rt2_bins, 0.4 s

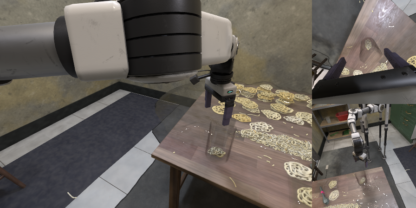R 787 -330 248, 3 -4 -100, 72 69 0, 110. Camera 250 -411 564, 74 46 -48, 52 -85 -2

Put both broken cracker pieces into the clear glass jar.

1 128 128 128 128 128 128 0
